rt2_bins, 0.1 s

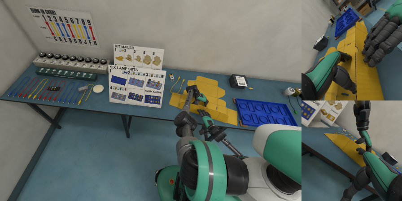R 436 41 814, 29 18 -94, 94 11 32, 96, tips 15 -37 106, 26 139 101, 3 142 112, -19 138 105, -37 121 87. L 593 33 815, 1 -3 -100, -17 99 -3, 96, tips 15 11 122, 21 -106 124, 4 -106 125, -13 -107 122, -28 -104 102. Base. Camera -78 386 1746, 58 4 -82, 13 -99 5

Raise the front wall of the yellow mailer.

0 128 128 128 128 128 128 0 128 128 128 128 128 128 128 131 125 130 130 126 128 128 128 128 128 128 128 128 128 22 128 128 128 128 128 128 128 128 128 128 128 128 128 128 128 128 128 128
